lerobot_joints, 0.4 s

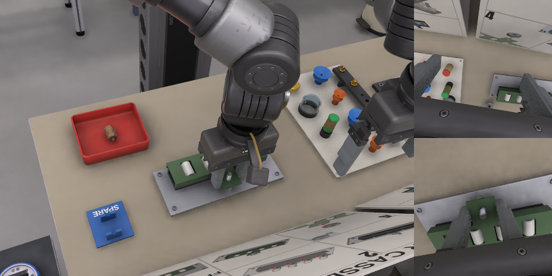R joints 77 11 -112 76 -63 -7 -29, 530 -122 39, 0 0 -100, 8 -100 0, 35. L joints 46 -15 -17 64 7 -112 16, 631 44 178, 0 0 -100, 0 -100 0, 110. Torso joints 892. Camera 856 -351 635, -54 29 -79, 33 94 12
{"right_j1.pos": 77.1, "right_j2.pos": 11.4, "right_j3.pos": -111.9, "right_j4.pos": 76.0, "right_j5.pos": -63.2, "right_j6.pos": -6.7, "right_j7.pos": -29.1, "right_grip.pos": 32, "left_j1.pos": 46.5, "left_j2.pos": -15.0, "left_j3.pos": -17.2, "left_j4.pos": 63.9, "left_j5.pos": 6.6, "left_j6.pos": -112.3, "left_j7.pos": 16.4, "left_grip.pos": 100, "t1.pos": 892.0}

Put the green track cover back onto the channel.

{"right_j1.pos": 77.0, "right_j2.pos": 11.4, "right_j3.pos": -111.9, "right_j4.pos": 75.9, "right_j5.pos": -63.1, "right_j6.pos": -6.7, "right_j7.pos": -29.1, "right_grip.pos": 45, "left_j1.pos": 46.5, "left_j2.pos": -15.0, "left_j3.pos": -17.2, "left_j4.pos": 63.9, "left_j5.pos": 6.6, "left_j6.pos": -112.3, "left_j7.pos": 16.4, "left_grip.pos": 100, "t1.pos": 891.9}
